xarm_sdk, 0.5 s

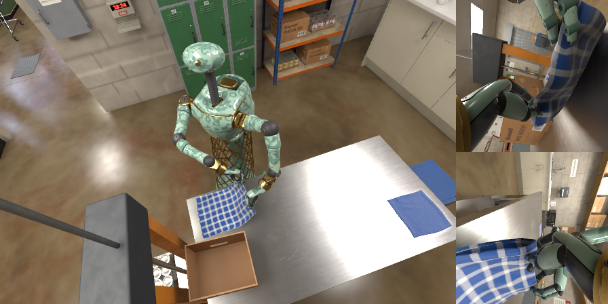R 333 261 108, 44 53 -73, -70 71 9, 0, tips 14 47 100, 18 59 105, 4 31 101. L 408 359 110, 53 14 -84, -67 67 -32, 0, tips 14 -33 105, 16 -46 104, 2 -42 107. Camera 722 527 1122, -44 -34 -83, -46 88 -11
right.set_servo_cartesian([333.1, 261.0, 108.4, 172.8, 42.8, -140.1])
right.set_gripper_position(0)
right.move_thumb(14.1, 47.4, 100.2)
right.move_index(18.0, 58.6, 104.7)
right.move_middle(4.2, 30.8, 101.0)
left.set_servo_cartesian([408.1, 358.9, 109.7, -159.4, 26.4, -125.2])
left.set_gripper_position(0)
left.move_thumb(13.6, -32.9, 105.2)
left.move_index(16.3, -46.5, 103.6)
left.move_middle(2.4, -41.7, 106.9)

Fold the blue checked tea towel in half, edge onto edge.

right.set_servo_cartesian([371.6, 220.5, 175.6, 177.5, 42.7, -136.8])
right.move_thumb(16.0, 58.4, 93.7)
right.move_index(17.3, 47.3, 101.6)
right.move_middle(4.9, 29.4, 99.6)
left.set_servo_cartesian([450.3, 318.9, 175.0, -166.5, 27.5, -128.7])
left.move_thumb(15.7, -60.3, 91.9)
left.move_index(16.5, -35.4, 98.7)
left.move_middle(4.7, -29.1, 99.7)
